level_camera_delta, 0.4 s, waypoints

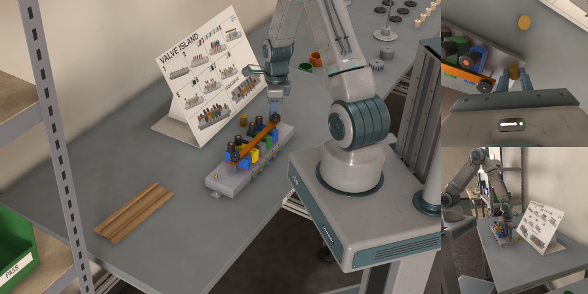R 163 1082 1553, 0 100 0, 5 0 100, 23. Base. Camera 1148, 0 62 79, 100 0 0

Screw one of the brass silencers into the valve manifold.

R498502501501606500490 B500500500
